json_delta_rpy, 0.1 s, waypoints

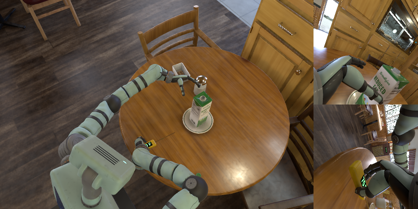R 406 174 81, 48 1 -88, 5 100 3, 31, tips 13 15 104, 20 58 105, 5 58 106. L 742 261 196, 2 -97 -25, -100 -2 0, 81, tips 13 10 103, 18 -89 104, 4 -89 106. Camera 178 -302 1320, 28 44 -85, 84 -55 -1

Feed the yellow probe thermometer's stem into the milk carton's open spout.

{"right": {"position": {"x": 13.2, "y": 18.9, "z": 40.3}, "rotation": {"roll": 6.8, "pitch": 4.0, "yaw": -6.8}, "grip": 0.21, "thumb": {"thumb_x": 1.0, "thumb_y": 20.3, "thumb_z": -4.4}, "index": {"index_x": -1.1, "index_y": -9.2, "index_z": -2.2}, "middle": {"middle_x": -0.4, "middle_y": -10.2, "middle_z": -3.5}}, "left": {"position": {"x": 0.7, "y": 0.2, "z": 0.3}, "thumb": {"thumb_x": 0.1, "thumb_y": 0.1, "thumb_z": 0.3}, "index": {"index_x": -0.1, "index_y": -0.3, "index_z": 0.5}, "middle": {"middle_x": 0.0, "middle_y": -0.2, "middle_z": 0.0}}}
